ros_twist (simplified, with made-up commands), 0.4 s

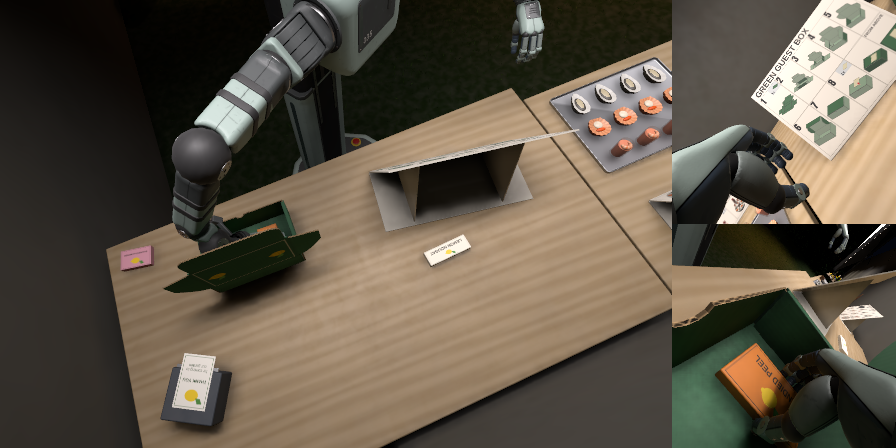R 152 -505 799, 1 2 -100, 53 85 2, 49, tips 13 6 105, 18 68 105, 2 68 105, -10 68 102. L 402 256 975, 18 -18 -97, -68 69 -26, 31, tips 12 -18 104, 18 -61 105, 3 -61 105, -11 -61 102. Base. Camera 516 -605 1732, -26 25 -93, 80 60 -6

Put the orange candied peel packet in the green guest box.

right_twist: {linear: {x: 0.000, y: 0.000, z: 0.000}, angular: {x: 0.00, y: 0.00, z: 0.00}}
right_gripper: {position: 0.052}
right_thumb: {thumb_x: -0.002, thumb_y: -0.063, thumb_z: 0.008}
right_index: {index_x: 0.000, index_y: 0.038, index_z: 0.005}
right_middle: {middle_x: 0.000, middle_y: 0.022, middle_z: 0.003}
right_ring: {ring_x: -0.001, ring_y: 0.012, ring_z: 0.001}
left_twist: {linear: {x: 0.000, y: 0.000, z: 0.000}, angular: {x: 0.00, y: 0.00, z: 0.00}}
left_gripper: {position: 0.031}
left_thumb: {thumb_x: 0.000, thumb_y: 0.000, thumb_z: 0.000}
left_index: {index_x: 0.000, index_y: 0.000, index_z: 0.000}
left_middle: {middle_x: 0.000, middle_y: 0.000, middle_z: 0.000}
left_ring: {ring_x: 0.000, ring_y: 0.000, ring_z: 0.000}
cmd_vel: {linear: {x: 0.000, y: 0.000}, angular: {z: 0.000}}
